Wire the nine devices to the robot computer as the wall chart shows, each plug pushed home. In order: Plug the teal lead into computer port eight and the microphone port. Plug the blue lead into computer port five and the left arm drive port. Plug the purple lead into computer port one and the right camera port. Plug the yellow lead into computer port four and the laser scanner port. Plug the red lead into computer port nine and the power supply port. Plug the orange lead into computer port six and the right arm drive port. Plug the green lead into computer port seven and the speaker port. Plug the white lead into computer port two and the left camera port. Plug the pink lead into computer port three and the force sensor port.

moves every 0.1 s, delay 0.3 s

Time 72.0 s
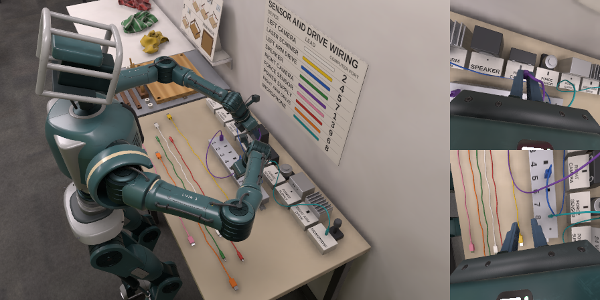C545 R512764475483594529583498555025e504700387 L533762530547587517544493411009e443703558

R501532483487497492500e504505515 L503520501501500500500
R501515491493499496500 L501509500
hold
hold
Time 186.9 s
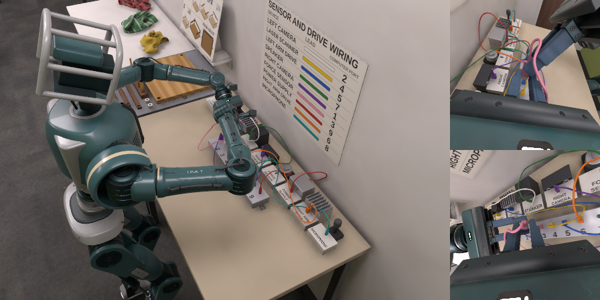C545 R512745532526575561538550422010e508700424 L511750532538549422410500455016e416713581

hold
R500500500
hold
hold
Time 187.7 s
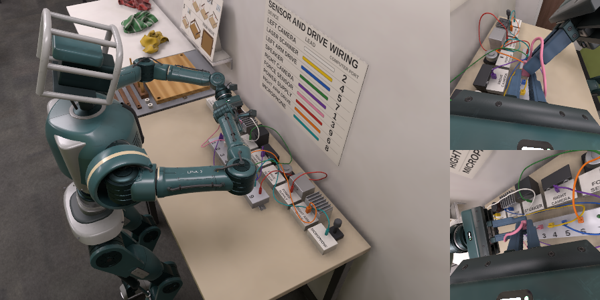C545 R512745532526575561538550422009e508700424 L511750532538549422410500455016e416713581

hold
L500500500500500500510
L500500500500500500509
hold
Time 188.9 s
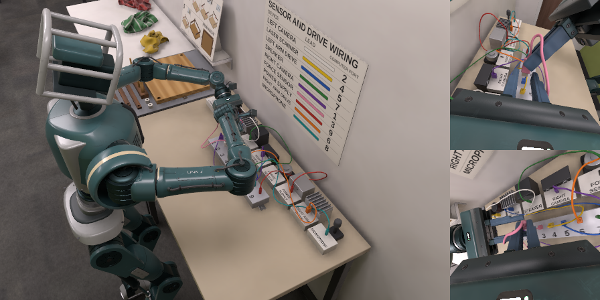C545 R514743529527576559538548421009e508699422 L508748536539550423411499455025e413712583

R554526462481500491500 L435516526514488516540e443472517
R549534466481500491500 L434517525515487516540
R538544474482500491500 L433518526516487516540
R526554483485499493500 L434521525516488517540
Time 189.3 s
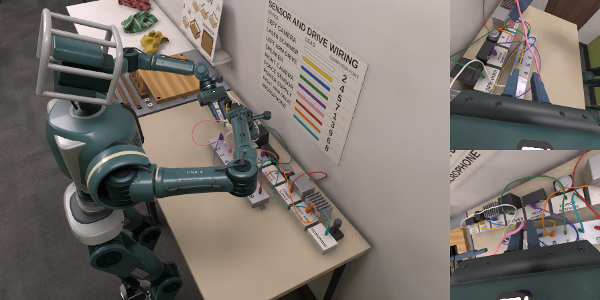C545 R532748517534583544542529414009e509695418 L489750547539566436417495444033e391702591

R517551491490499495500 L443522522514489515540
R510539497495500497500 L458521517511491512540
R504523500 L476515510507495508537
L490508504503498504500
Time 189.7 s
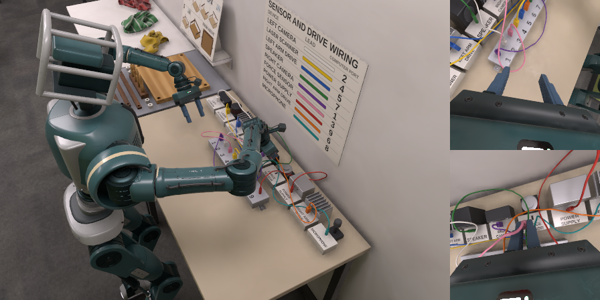C545 R548770507543587523545502411009e508702423 L460759558531587461433491427073e370696592

hold
hold
R500500500 L500500500
hold
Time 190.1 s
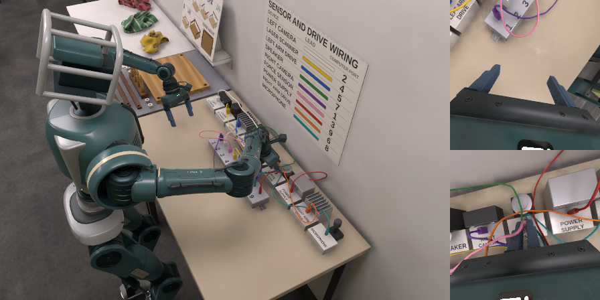C545 R549776507544587522544500410009e507705425 L453763560526591468437491423105e367696592

hold
R500503500501500499500
R500508501503500498500
R501510501
R502510502
R504506503
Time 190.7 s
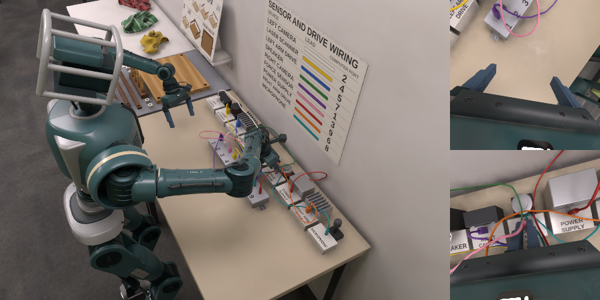C545 R549776507545586523544501410009e507706425 L453763560526591468437491423110e367696592

R504503503
R504502502
R502505501
R501506501
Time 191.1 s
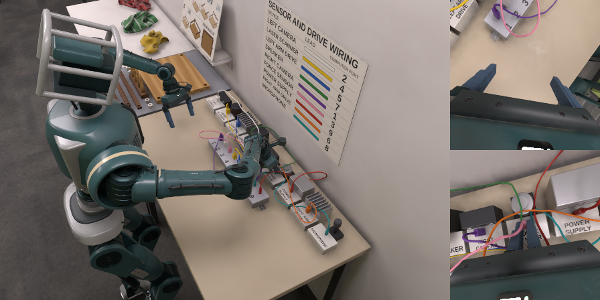C545 R550780508546586524544502410009e506708426 L453763560526591468437491423110e367696592

R502506501
R500507500
R498508499e499500498
R497509498e500500500
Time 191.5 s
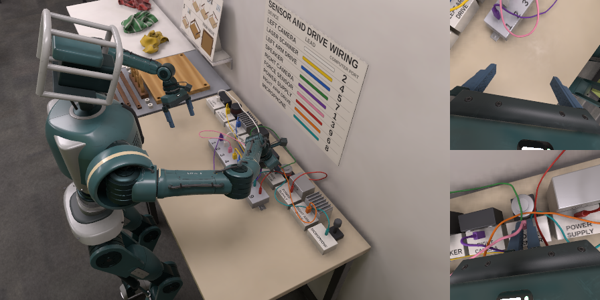C545 R551780508546585524544502410009e506709427 L453763560526591468437491423110e367696592

hold
hold
hold
R497506499
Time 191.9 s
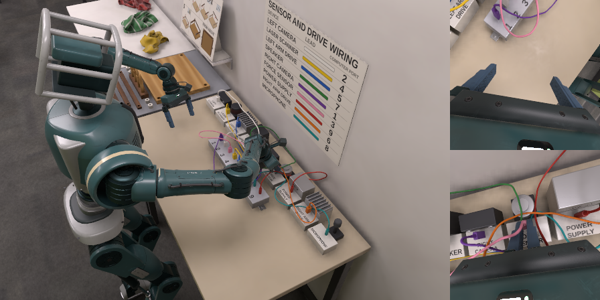C545 R551781508548584525544502410009e506708427 L453763560526591468437491423110e367696592

R498502499
R497496499
R497490498
R496487498500499502500
R496489497
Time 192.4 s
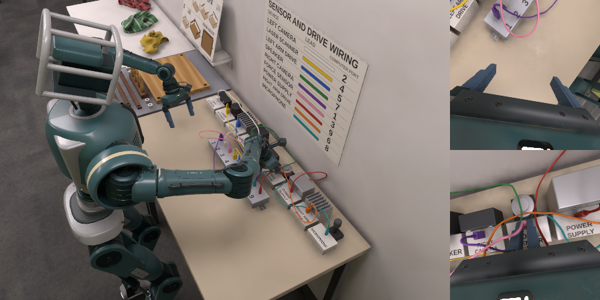C545 R550780508547585524544501410009e506707426 L453763560526591468437491423110e367696592

R496494498499500501500
hold
hold
hold
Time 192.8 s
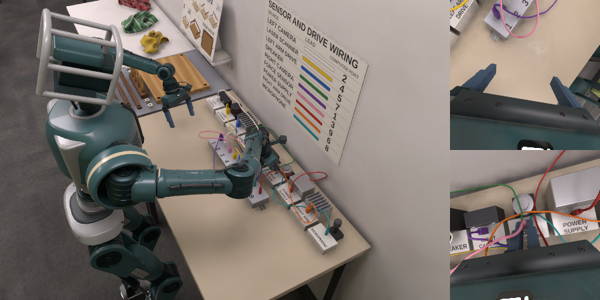C545 R549776507544586524545502411009e507705424 L453763560526591468437491423110e367696592

hold
R503503501
R506506503
R506508503499500500500
R503509502
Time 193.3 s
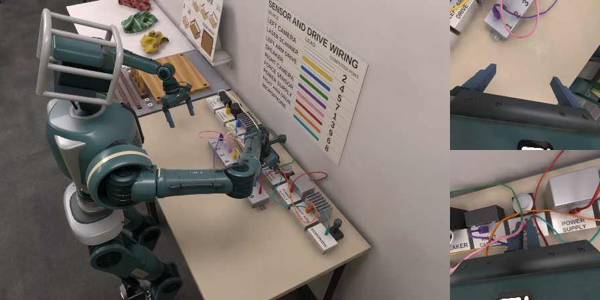C545 R548776507544586524545502411009e507705425 L453763560526591468437491423110e367696592

R501509500
R501509500
R502507500
R502505501
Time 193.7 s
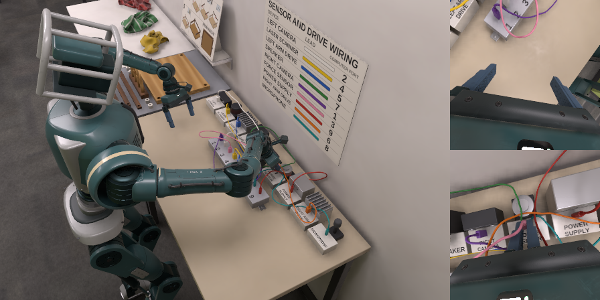C545 R550779508544587523545501411009e506707427 L453763560526591468437491423110e367696592

R500506500
R498508499
R497508499
hold
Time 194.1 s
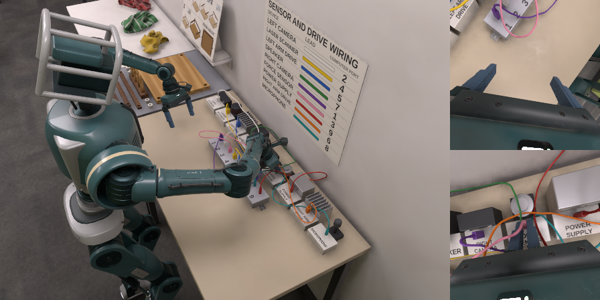C545 R551781508545586523545501411009e506708428 L453763560526591468437491423110e367696592

hold
hold
R498509500
R498514499
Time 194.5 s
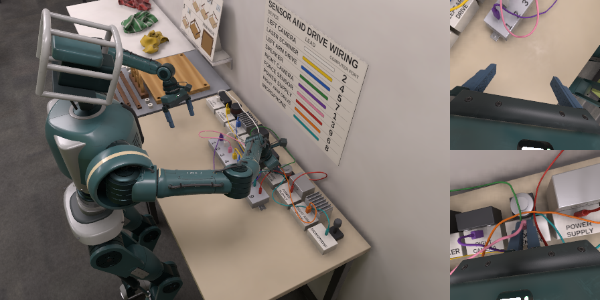C545 R550781508545586523545501411009e506709427 L453763560526591468437491423110e367696592

R497516499
R497517499e498504503
R499514500499500502500
R501513501
R501509501
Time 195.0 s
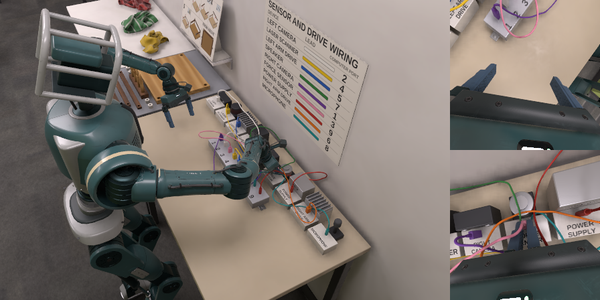C545 R550783508546586524545501411009e506709427 L453763560526591468437491423110e367696592

R500505500
R500504500
hold
hold
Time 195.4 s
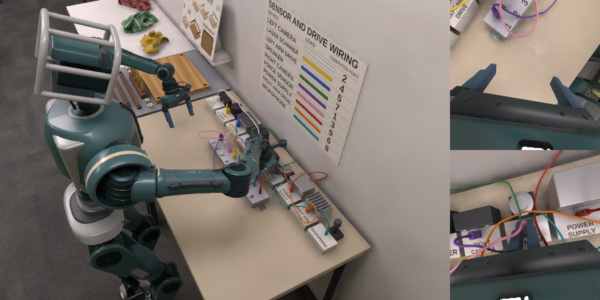C545 R550783508545586523545500411009e506709428 L453763560526591468437491423110e367696592

hold
R501501500500500500500
hold
hold
hold
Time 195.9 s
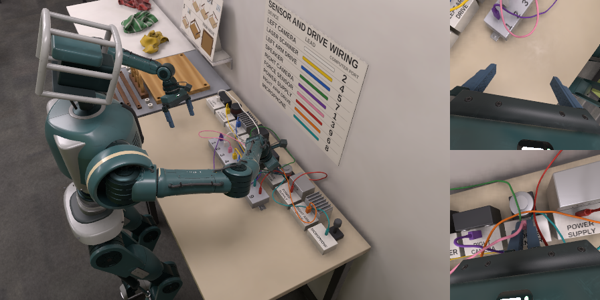C545 R550783508545586523545501411009e506709428 L453763560526591468437491423110e367696592

R500500500
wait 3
R500500500500500500510
R500500500500500500509
hold
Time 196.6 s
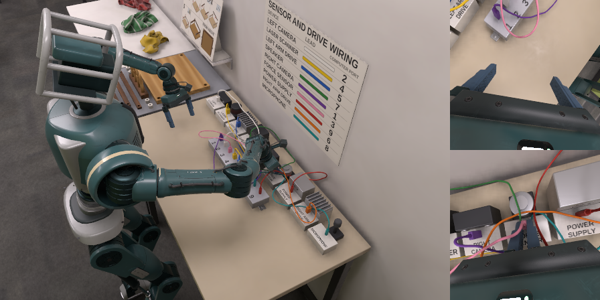C545 R550783508545586523545501411009e506709428 L453763560526591468437491423110e367696592

hold
hold
R497496498 L501499500500497499500
R491488495500500501500 L502496500500491497500
R484476492 L505494498501484495500
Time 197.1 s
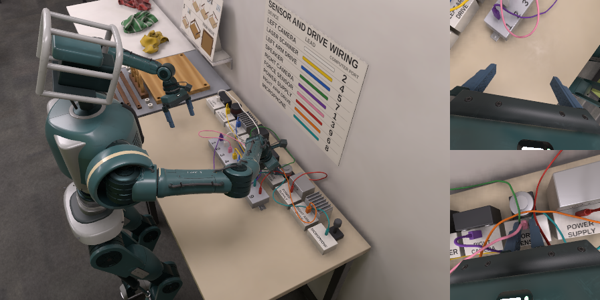C545 R550783508545586523545501411018e506709428 L453763560526591468437491423110e367696592

R477465489 L507493497502478493500
R476457487e505475476 L509493496502475491500
R478453487500500499540e504472478 L510493496501474491500
R475459481501500497540e502476473 L510493495501473491500e498502500
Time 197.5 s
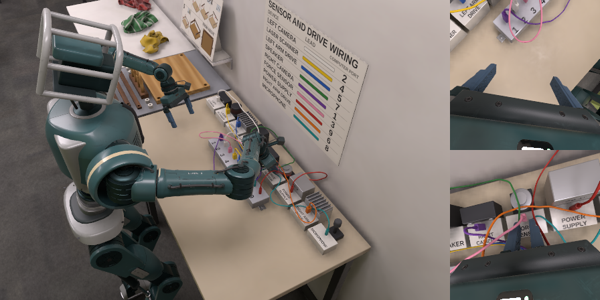C545 R544774505544587523545501411018e508703421 L455761559538589476454496411110e364696591

R467472470502500495540e501484465 L510494495501473491500
R461484461503501493540 L510492495501473490500
R457493457504501492540 L509493496501473490500
R456495457504500491540 L509492496501473490500
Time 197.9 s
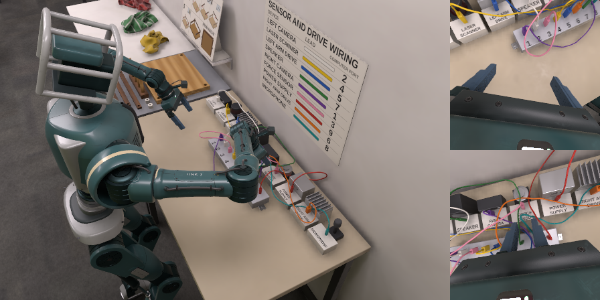C545 R533757496548584525545501411035e509694409 L459758558554584495489501401110e363697591

R455497456504500492540e492504464 L509493496501473490500e531508503
R461497461503500493540e492504471 L507493496500476491500e532506502
R470498470502500494538e493505479 L505495497500481493500e528507501
R481499481e496505488 L503497499500488496500e519507499
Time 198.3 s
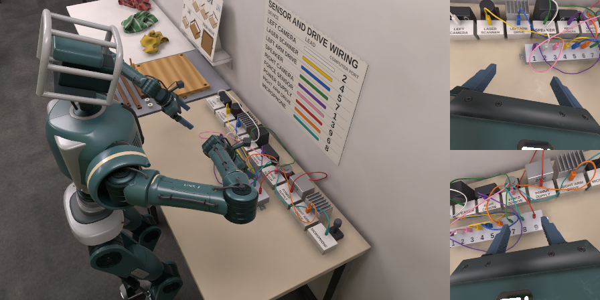C545 R515755478557576529545501411071e506695393 L463756556562576519527502404110e371700592

R492500492501501499500e498503495 L502499500
Re500500499
R500501500500500500500
hold
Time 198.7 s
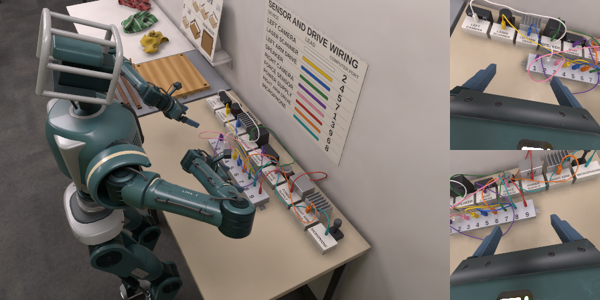C545 R506754470562572531545501410107e504696387 L464754555562572531545499411110e379702592

hold
hold
hold
hold
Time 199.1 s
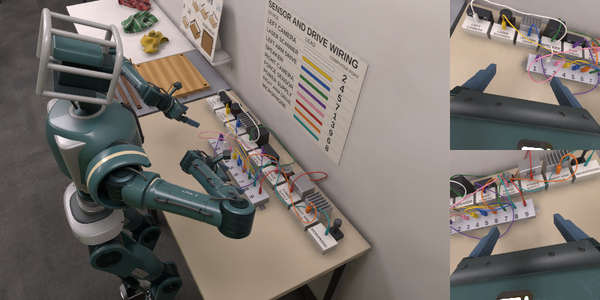C545 R506754470562572531544501410109e504696387 L464754555562572531545499411110e379702592

hold
hold
hold
hold
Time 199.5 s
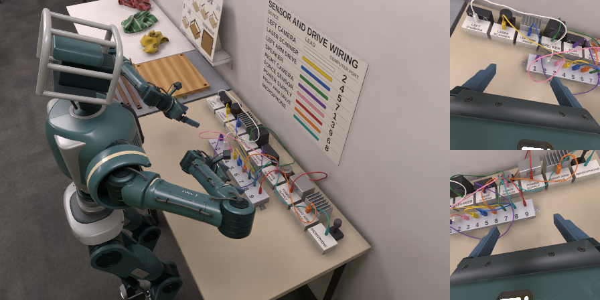C545 R506754470562572531544501410109e504696387 L464754555562572531545499410110e379702592

hold
hold
hold
hold
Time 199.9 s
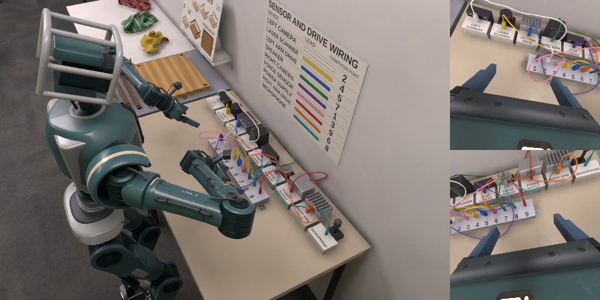C545 R506754470562572531544501410109e504696387 L464754555562572531545499410110e379702592

done
